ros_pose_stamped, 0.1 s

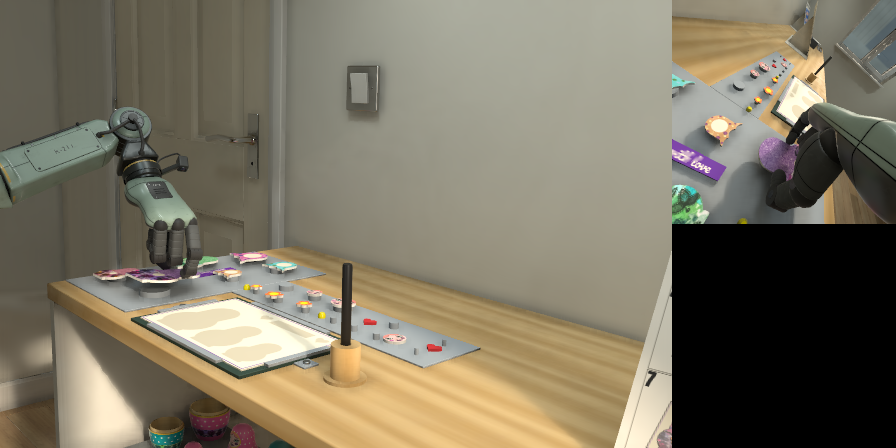R 503 -270 829, 0 -1 -100, -36 -93 1, 31, tips 22 22 131, 22 90 132, 8 54 76, -14 51 68. Camera -414 -1090 1140, 86 48 -18, 49 -87 3
pose: {position: {x: 0.5029, y: -0.2699, z: 0.8289}, orientation: {x: 0.983, y: -0.184, z: 0.001, w: 0.004}}
gripper: {position: 0.0309}
thumb: {thumb_x: 0.0217, thumb_y: 0.0220, thumb_z: 0.1310}
index: {index_x: 0.0219, index_y: 0.0902, index_z: 0.1323}
middle: {middle_x: 0.0078, middle_y: 0.0537, middle_z: 0.0762}
ring: {ring_x: -0.0136, ring_y: 0.0509, ring_z: 0.0679}

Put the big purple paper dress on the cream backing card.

pose: {position: {x: 0.5029, y: -0.2699, z: 0.8328}, orientation: {x: 0.983, y: -0.184, z: 0.000, w: 0.004}}
gripper: {position: 0.0158}
thumb: {thumb_x: 0.0217, thumb_y: 0.0281, thumb_z: 0.1294}
index: {index_x: 0.0227, index_y: 0.0848, index_z: 0.1308}
middle: {middle_x: 0.0078, middle_y: 0.0538, middle_z: 0.0761}
ring: {ring_x: -0.0136, ring_y: 0.0506, ring_z: 0.0679}
